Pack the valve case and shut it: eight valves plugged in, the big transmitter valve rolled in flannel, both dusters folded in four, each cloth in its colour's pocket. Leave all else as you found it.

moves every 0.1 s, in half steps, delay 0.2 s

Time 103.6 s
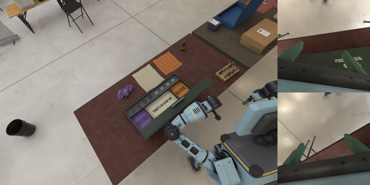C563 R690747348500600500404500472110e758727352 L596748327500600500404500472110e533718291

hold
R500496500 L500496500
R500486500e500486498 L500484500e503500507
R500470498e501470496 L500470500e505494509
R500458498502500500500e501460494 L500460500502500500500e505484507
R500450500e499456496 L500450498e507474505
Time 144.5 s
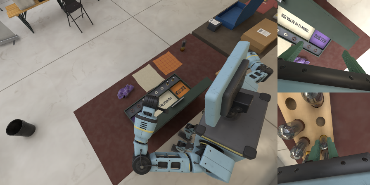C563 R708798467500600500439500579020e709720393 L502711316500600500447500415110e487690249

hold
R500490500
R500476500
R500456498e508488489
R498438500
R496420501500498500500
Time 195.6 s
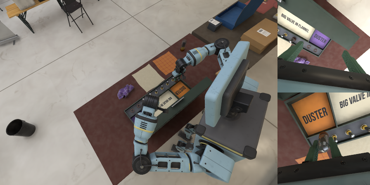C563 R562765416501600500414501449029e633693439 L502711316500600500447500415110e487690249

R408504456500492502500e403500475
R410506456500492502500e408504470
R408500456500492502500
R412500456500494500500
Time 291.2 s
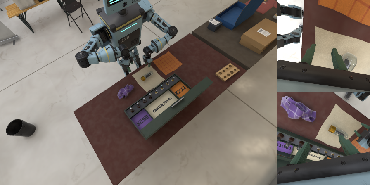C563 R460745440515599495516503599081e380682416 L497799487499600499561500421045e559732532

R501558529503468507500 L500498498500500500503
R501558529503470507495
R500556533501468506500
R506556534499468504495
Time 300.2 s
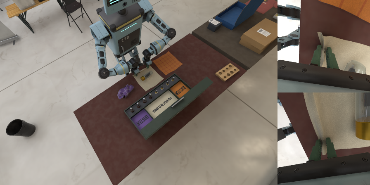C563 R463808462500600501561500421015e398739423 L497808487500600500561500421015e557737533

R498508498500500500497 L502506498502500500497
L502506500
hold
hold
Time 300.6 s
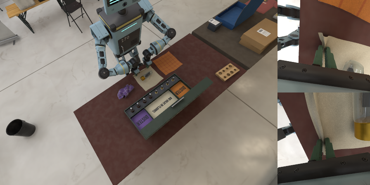C563 R463808462500600501561500421010e398739423 L497808487500600500561500421009e557737532

R498508500500500502497 L502504502500500500497
hold
R498506498
L500504502500500500505
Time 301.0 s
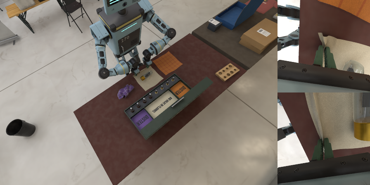C563 R463808462500600500561500421006e398739423 L497808487500600500561500420003e557737533

R498506500500500500497 L500504502500500500497
Le499496496
L500506502502498500497
hold
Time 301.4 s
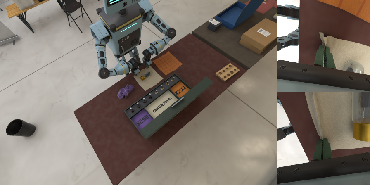C563 R464808462500600500561500421002e398739423 L497808487500600499561500420002e557737533

hold
R498506500500500500505
L500504502500500500505
hold
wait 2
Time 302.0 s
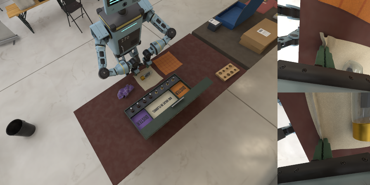C563 R464808462500600500562500421002e398739423 L497808487500600500561500421002e558736532

R498498498 L502496500
R501488496 L504486499
R503472492 L507470495
R506462489 L507460493
R509460485 L510460490
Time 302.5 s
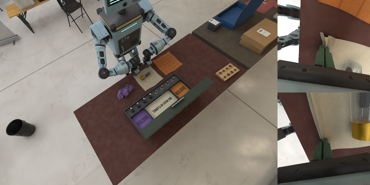C563 R464807461500600500562500421002e398738423 L497806487499600500561500421002e558735532

R511462484 L513462484
R514464480 L516466480
R516468478e510474490 L518468479
R519472475 L519472475
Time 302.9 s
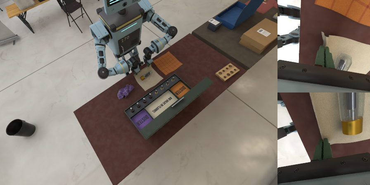C563 R466798459500600500561500421002e399734421 L499798484499600499561500421002e560731531

R521476471 L523476472
R524484468 L524484470
R526488466 L526490466
R525498464 L526498466
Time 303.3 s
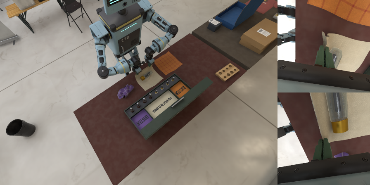C563 R470792453500600500561500421002e401729419 L503791479499600500561500421002e561726530

R524504466 L526504466
R521510471 L521510473
R516510476 L518510479
R514510480 L515510482
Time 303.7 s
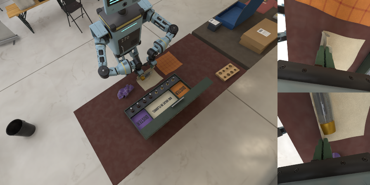C563 R475791446500600501561501421002e404728418 L509790472499600500561500421002e560725529

R513510482 L515510482
R511508484 L513508484e495494491
R511506486 L511506486
R511504486 L510504488
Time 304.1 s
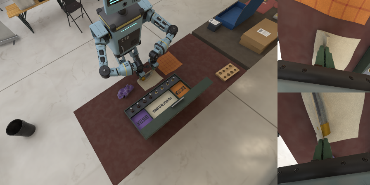C563 R479793441500600501561500421002e406728419 L513793467499600500561500421002e559725527

R511504486 L510504488
R511502486 L510502488
R508502487 L510502488
R508502489 L508502489
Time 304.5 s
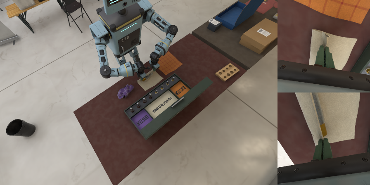C563 R481794438500600501561500421002e407728419 L515793464499600500561500421002e559725526

R505502493 L505502493
R503500496 L503500496
hold
L500500500
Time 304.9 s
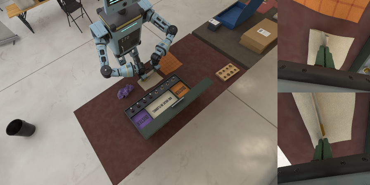C563 R483794436500600501561500421002e408728419 L517794462499600500561500421002e558725526

hold
R500502500500500500515 L500502500500500498515
R500502498500500500505 L502502498500500498505
R503500496 L503500496
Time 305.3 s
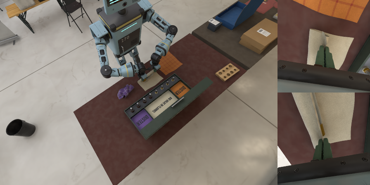C563 R483794436500600500561500421003e409728419 L517794462500600500561500421003e558724525

R505500497500500500496 L503500496500500502496
R505500497500500500508 L503500496500500502508
L503502496
R503500496500500500506 L503500496500500500506
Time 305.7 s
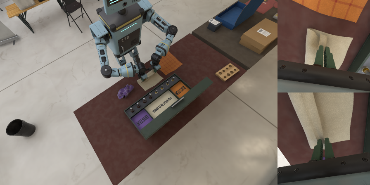C563 R484794435500600500561500421012e409728419 L517794461500600500561500421012e558724525

R503500494 L503500494
R505500493500500500506 L505500493500500500506
R505500493 L505500493
R505500493500500500506 L505500493500500498506
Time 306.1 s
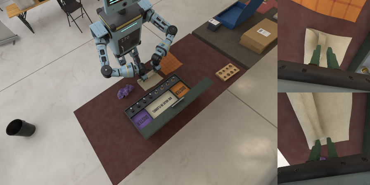C563 R484794434500600500561500421024e409728419 L518794460500600500561500421024e558724525

R505500493 L505500493
R507500493500500500503 L505500493500500500503
R508500491 L508498491
R510498490500500500503 L510496488500500500503
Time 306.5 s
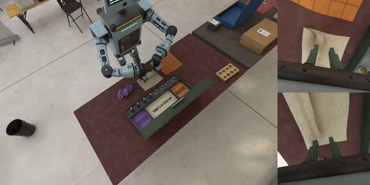C563 R486794432500600500561500421033e410728420 L519794458500600500561500421033e557724524

R510496488 L511496486
R508492487 L508494487
R505480493 L505480495
R500466498500500500504 L500466500500500500504
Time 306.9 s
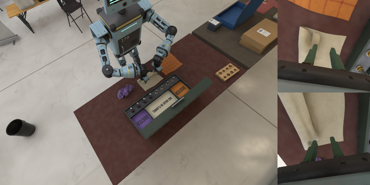C563 R488793430500600500561500421036e412727420 L521793456500600500561500421036e557724523

R498460502 L498460502
R498464502 L498462502
R500478502 L500476502
hold
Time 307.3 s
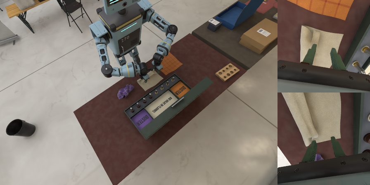C563 R488786430500600501561500421040e412724419 L521785456500600500561500421040e558720523

R500500500
hold
R500498500500500500505 L502498500
R499498504500494500500 L511492508497500504500
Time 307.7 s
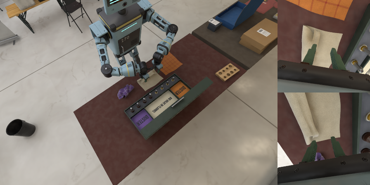C563 R488785430500600500561500421040e412723418 L521784456500600500561500421040e558720523

R501496508500486500500 L521486518494500509500
R500494514500476500500 L535482533489500514500e544490561
R499492518500470500503 L548480541487500516500
R499494520500466500500 L555484544487500518500
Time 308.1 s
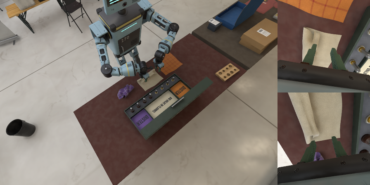C563 R488784431500600500567500426045e412723418 L524782459496600497561500421040e561719527

R500494520500466500503 L555492544486502520500
R500496520500466500500 L557500545486500520500
R500496520500466500504 L558502543487500518500
R502498521500466500500 L546504537489500514500
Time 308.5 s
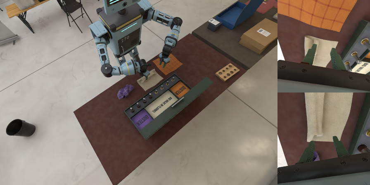C563 R488782435500600500583500445051e413722418 L536779468482597486561500421040e571719546

R502498521500468500503 L534504526492500511500
R500500520500468500500 L518504513
R500500520500466500500
R502500521500466500500
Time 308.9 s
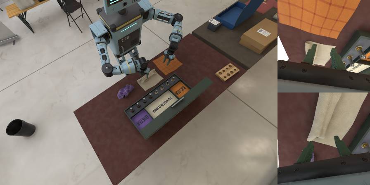C563 R488782440500600500594500467058e414721418 L545780475473594479561500421040e574720561

R504502523500468500505
R506504525500468500500
R506504525500466500500
R507508528500466500500
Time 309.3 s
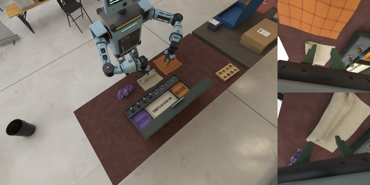C563 R489782445500600500600500492063e416721419 L545780475473594479561500421040e575720562

R509512530500466500503
R509514532500466500500
R509514530500468500500
R509516530500468500500
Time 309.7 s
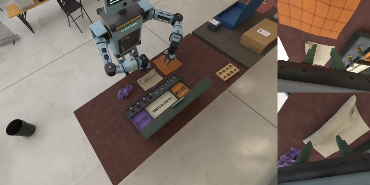C563 R490784451500600500598500518066e419721420 L545780475473594479561500421040e575720562

R510518526500466500504
R508520524500466500500
R507522519500468500500
R504520513502470500500
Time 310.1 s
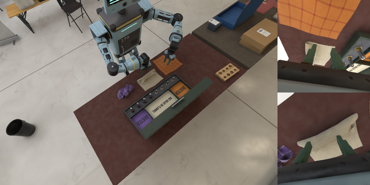C563 R492788457500600500591500542070e424723422 L545780475473594479561500421040e575720562

R503520507502472500500
R502524500500484500500
R503524496500494500505
R503520494
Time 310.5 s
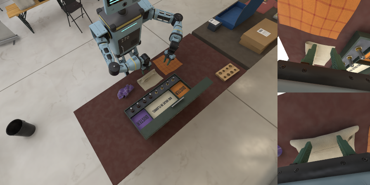C563 R493792460500600500580500561070e426724423 L545780475473594479561500421040e575720562

R503516496500500500497
R500512498
R500508500
hold
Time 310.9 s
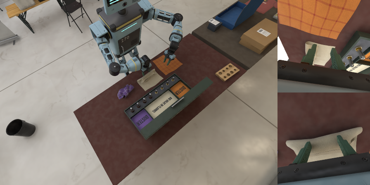C563 R494797459500600500579500562072e426726424 L545780475473594479561500421040e575720562

R502500498
R505496493
R511494486
R513492482
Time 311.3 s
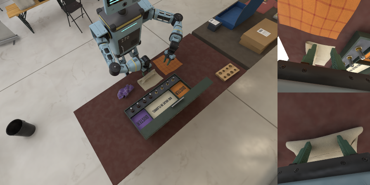C563 R494797458500600500579500561072e426727424 L545780475473594479561500421040e575720562

R515494482
R516496480
R514498480
R513498482
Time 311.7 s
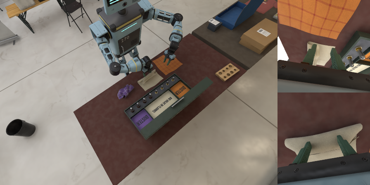C563 R497796455500600500579500561072e427725424 L545780475473594479561500421040e575720562

R514500480
R514502480
R514502480
R516502480
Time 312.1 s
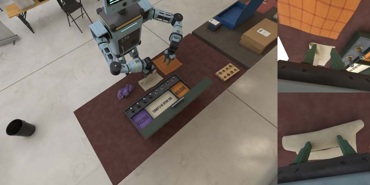C563 R500795450500600501579500561072e429725425 L545780475473594479561500421040e575720562

R515502482
R513500482
R514500480
R516502480
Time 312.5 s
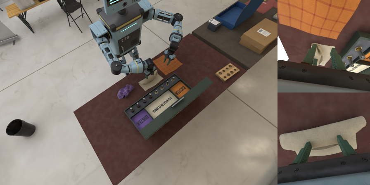C563 R503795447500600500579500561072e431724425 L545780475473594479561500421040e575720562

R515502482
R515502482
R516504480
R514506480
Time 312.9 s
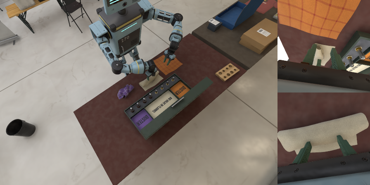C563 R506795442500600500579500561072e433724426 L545780475473594479561500421040e575720562

R513506482
R513508484
R513510484
R508506489
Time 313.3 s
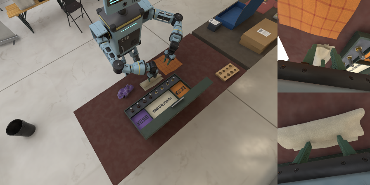C563 R510796438500600500579500561072e435724428 L545780475473594479561500421040e575720562

hold
hold
hold
hold
R502488498
